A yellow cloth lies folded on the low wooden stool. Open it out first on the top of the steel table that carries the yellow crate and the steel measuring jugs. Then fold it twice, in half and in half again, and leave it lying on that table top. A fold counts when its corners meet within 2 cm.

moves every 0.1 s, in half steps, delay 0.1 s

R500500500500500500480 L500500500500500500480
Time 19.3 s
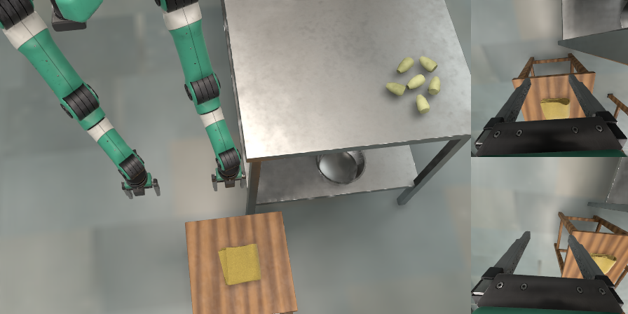C567 R427910392500600500599500512080e397806423 L498920402500600500599500512080e480813439

R501498482492492500500 L499498487497510494500
R503494455479476501500 L497494466494526486500
R506484418460458503500 L494486435489548472500
R510472385446446506500 L493476408483564463500
R513456366435438508500 L490464388476572456500
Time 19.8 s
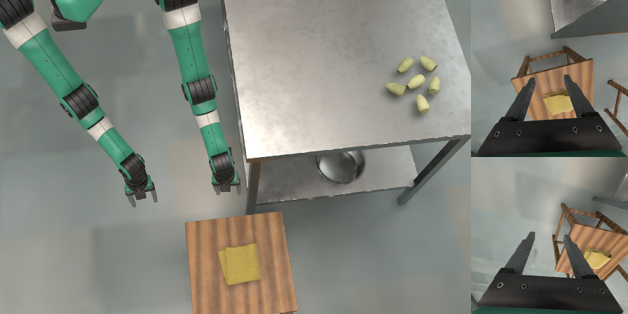C567 R428909383501599485596504528060e397807424 L498918395511599495599489493060e477813438

R514440359431434513500 L489452376473574453500
R514424361429434517500 L487438368469574452500
R511410367429436520500 L487428366466572452500
R510396374429438523500 L487416368465568453500
R510386385428440527500 L486408373465564453500
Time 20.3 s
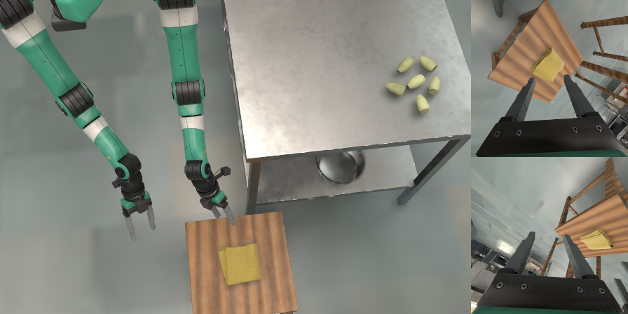C567 R432894352511579440570537561060e392810427 L496905367534586461570450450060e470813437

R507374397426444528500 L483400378463560455500
R507364411426446525500 L482392385462556456500
R503356429428452516500 L479386394460552460500
R499348448432458503500 L475380401458550463500
R496342470439462490500 L470372411455546472500
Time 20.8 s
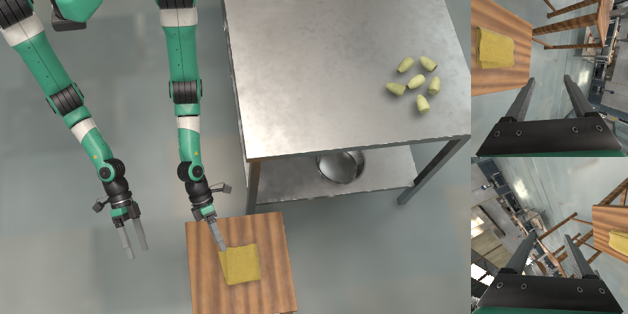C567 R434865331532541415536578551060e385813430 L492882340533558425522418447060e468814438

R494338492443464483500 L466366421453544482500
R492342514442464493500 L465362434452540492500
R489352534436462513500 L463356446452538497500
R487380547434464535500 L460352463453542490500
R489418551434468555500 L456354479455548475500
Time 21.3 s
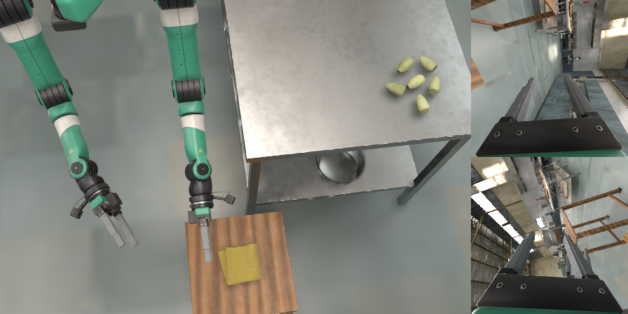C567 R433832332558502419526594521060e375817437 L484852324510524403498403476060e470814439

R492456551438472565500 L455376497462550456500
R494484551442476572500 L455408508472548438500
R493506549446476576500 L458450520483546426500
R492524551452478579500 L459488527493544419500
R492538551456476581500 L460520531501540417500
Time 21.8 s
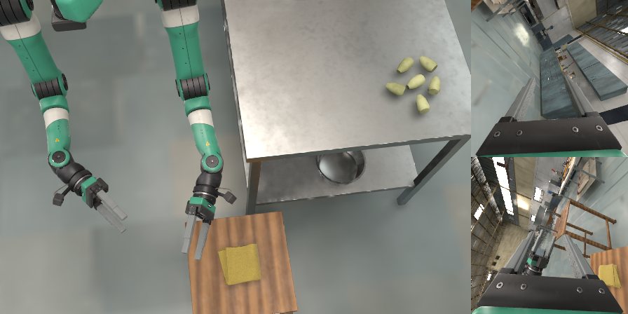C567 R431825343574502433474593475060e370818443 L473831324478506403454411505060e473815442

R492550554460474582500 L462542535508540415500
R492560557462472583500 L462560538514540415500
R492566559465470583500 L465570541518540417500
R492568562469466582500 L463578545521540419500
R490568566472462582500 L463578551524540419500
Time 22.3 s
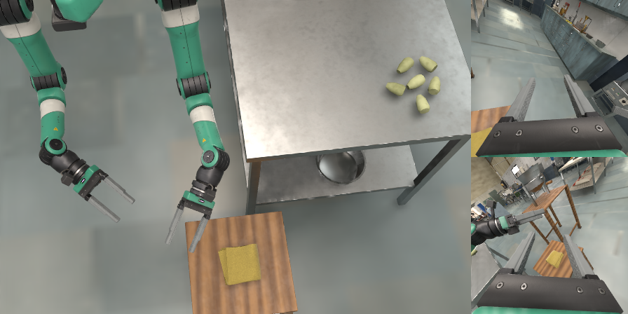C567 R429838356576532444436549441060e368819450 L464842332462536415413456521060e473815443

R490562564476464575500 L467570550523536426500
R493550555482468561500 L475556542518532439500
R494536542487476544500 L482540533514524455500
R496524530492482531500 L486526523511516469500
R499514518494488520500 L490514516507510482500
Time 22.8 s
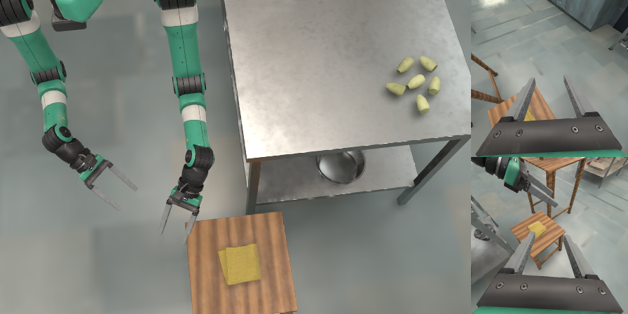C567 R427849369567558453440505420060e367819454 L458855341468566432408496539060e470816443

R499506510
hold
hold
L499500499500500500500
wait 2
B501500505
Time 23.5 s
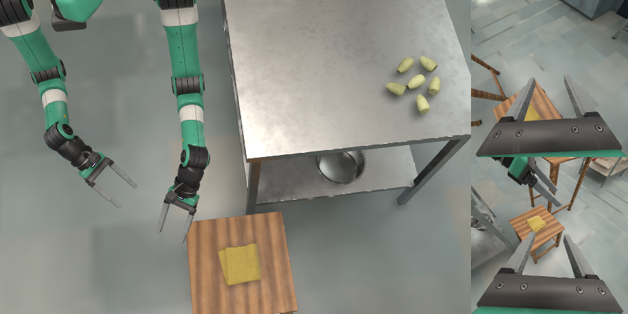C567 R426850370565562455443500418060e367819455 L457857343470569435409500542060e469816443

B503498517
B506497534
B509495549
B512495560
B513494566
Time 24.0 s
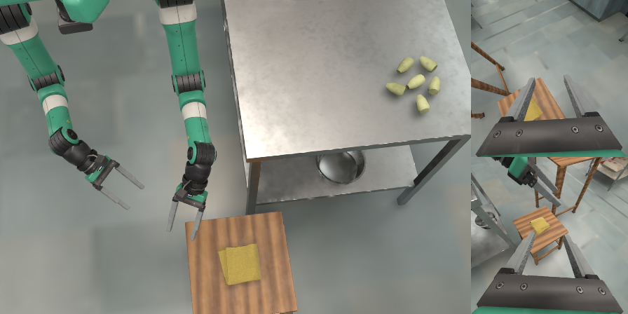C567 R436850369569562462452500412060e367819444 L469857345477569432405500532060e470816447

B513494567
B512494564
B511495556
B508496543
B505498528
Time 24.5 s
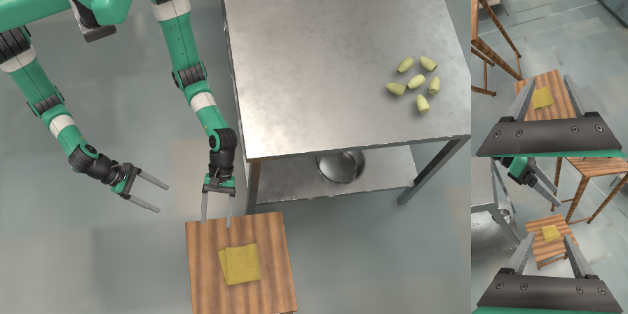C567 R453850368576562478472500404060e370819429 L491857352492569428401500510060e470816451

B502499512
hold
hold
hold
hold
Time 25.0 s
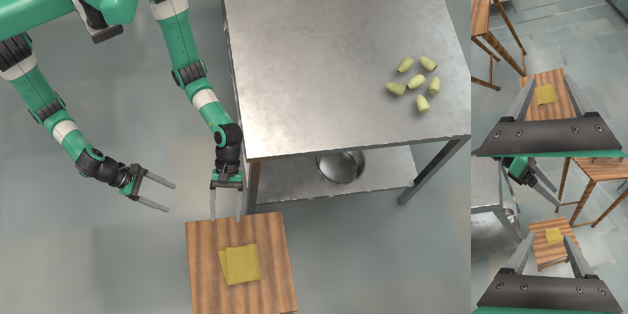C567 R457850369577562482477500403060e371819426 L496857355496569428400500505060e470816453

hold
R500504500 L500504500
R500512500e500512500 L500512500e500512500
R500520500e500522500 L500522500e500522500
R500530500e500534500 L500530500e500534500
R500538500e500540500 L500538500e500540500
